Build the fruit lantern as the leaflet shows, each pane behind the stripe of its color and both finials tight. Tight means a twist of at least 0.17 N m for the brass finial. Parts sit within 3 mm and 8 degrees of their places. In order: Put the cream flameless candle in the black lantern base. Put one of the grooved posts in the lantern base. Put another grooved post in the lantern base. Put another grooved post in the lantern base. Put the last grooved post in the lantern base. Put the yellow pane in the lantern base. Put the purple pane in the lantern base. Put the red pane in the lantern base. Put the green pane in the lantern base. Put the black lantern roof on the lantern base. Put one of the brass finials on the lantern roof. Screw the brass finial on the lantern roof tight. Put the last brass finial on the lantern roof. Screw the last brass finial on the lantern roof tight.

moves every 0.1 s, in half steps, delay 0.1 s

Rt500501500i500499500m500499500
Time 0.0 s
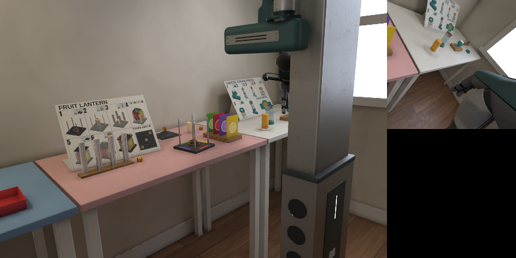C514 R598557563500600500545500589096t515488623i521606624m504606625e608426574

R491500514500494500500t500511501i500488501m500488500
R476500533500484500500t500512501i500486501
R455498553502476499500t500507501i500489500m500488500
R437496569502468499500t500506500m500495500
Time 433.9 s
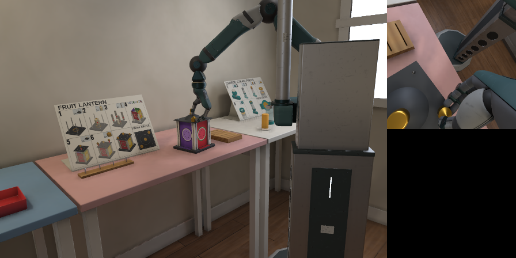C514 R498564578451580534566560455017t515531624i521561626m504563626e576456557

R485500492500600500500t500499500i500499499m500497499
R484500495500604500500t501504499i500496498m500495499
R482502496501606502500t501505499i499495498
R482502500501606502500
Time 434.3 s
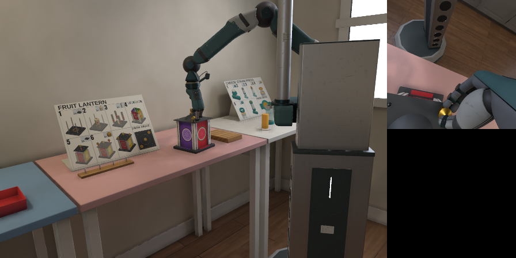C514 R497564576491580559513560421014t515532624i521559625m504563626e570462557

R484500504501608502500
R484502508501610502500
R486502512501610502500
R488500515500612500500
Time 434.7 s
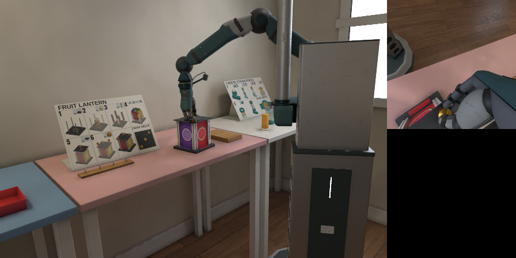C514 R496564576536580548453560436013t515533624i521559625m504563626e566467559

R491502518500614500500
R496502518500612500500
R501500520501612502500
R504502521500614500500
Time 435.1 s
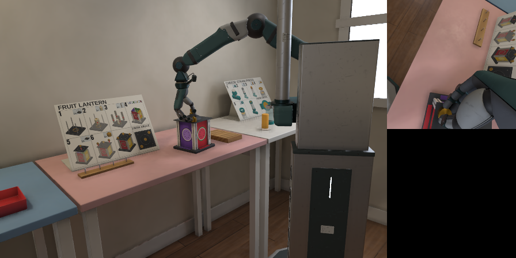C514 R494564578560580507421560491013t515533624i521559626m504563626e565469563

R507502519500606500500
R508502512500568500500
hold
hold
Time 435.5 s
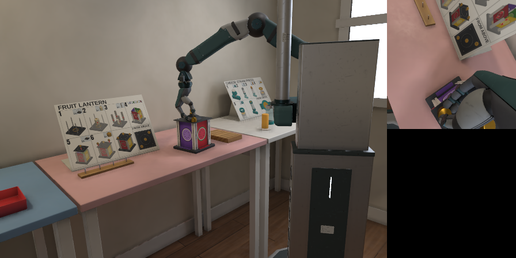C514 R494564579553580472429560537013t516533624i521559626m504563626e567468565

hold
R506498499t500502499i500498499m500498499
R506494499499490498500t500501500i500501500m500501500
R505492493499452498500t500497500i500502500m500502500
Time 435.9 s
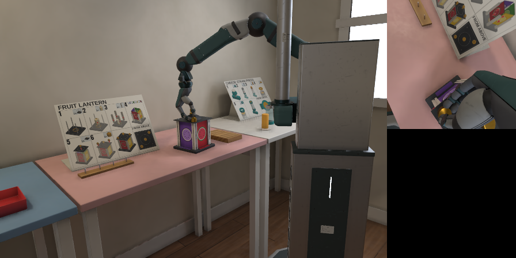C514 R494563579553580472429560538013t516533624i521560626m504564626e567468565

R504492487500412500500t500495501i500503500m500504500
R502496483500392500500t500492500i500507499m500506499
R504498482500388500500i500506499m500504499
R507500487500388500500
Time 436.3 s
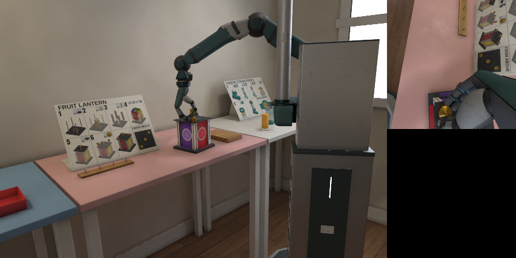C514 R495562578558580515423560480027t516527624i521568625m504569625e566468562

R510500488500388500500t499498500i500501500
R512500489500390500500
R516500492499390498500i500499500m501499500
R516498496499392498500
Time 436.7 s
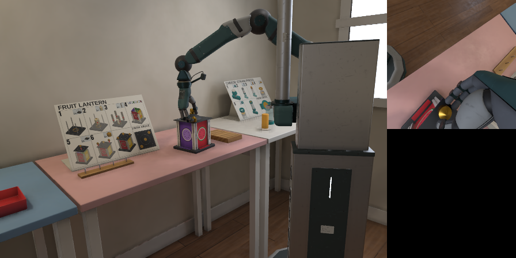C514 R496563577534580550455560434030t515525624i521569625m504569625e567466559

R515500499500394500500
R513500500500396500500
R513500502500396500500
R513498507500398500500
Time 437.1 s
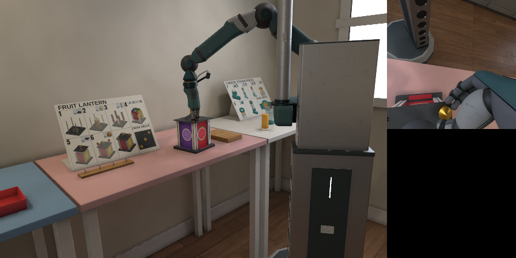C514 R497562577489580559515560421029t515525624i521569625m504569625e571461557

R512500510499400498500
R510504511499400498500
R507506510500408500500
R505504506500442500500
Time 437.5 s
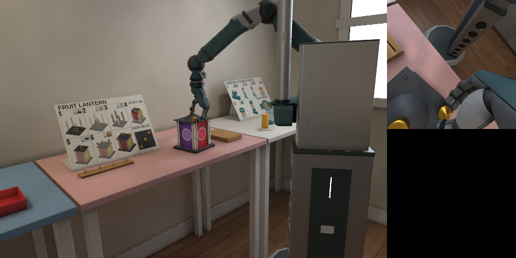C514 R498563578452580536564560452029t515525624i521569625m505569625e576457557

hold
hold
R500500500500500500500
hold
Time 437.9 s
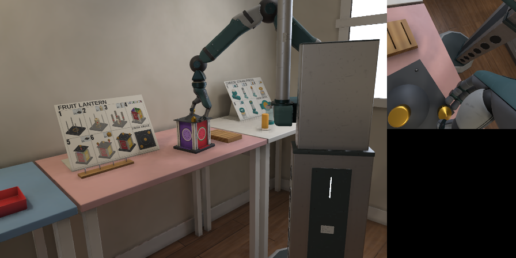C514 R498563578447580527571560464029t515525624i521569625m505569625e577456558

hold
R500500500t500505500i500495500m500495500
R500502500500502500500
R500502500i500495500m500495500
R499502498500508500500t500504500i500495500m500495500
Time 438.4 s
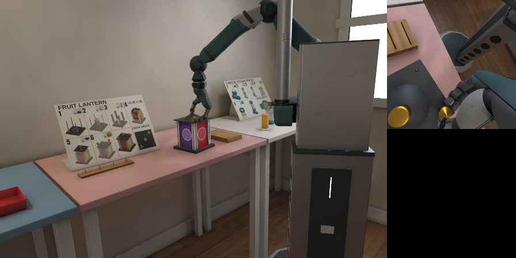C514 R498564578447580528571560463021t515529624i521565625m505565625e577456558

R497500495500540500500t500504500i500495500m499500500
R493500490500576500500i500495500m500501500
R488500490500596500500t500504500i500499500
R486500491500600500500t500501500i500498500m500499500
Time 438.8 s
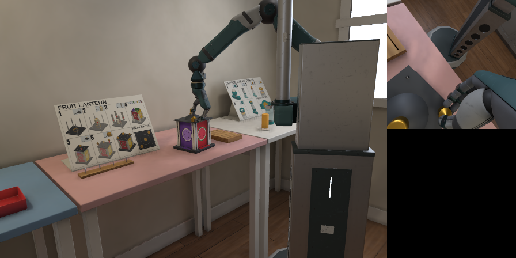C514 R498564577457580541558560445016t515532624i521561626m504564625e575457557

R486500494500602500500t501504498i499495498m500497499
R485502497501604502500t501505498i499494498
R484502499501606502500
R483500502501606502500
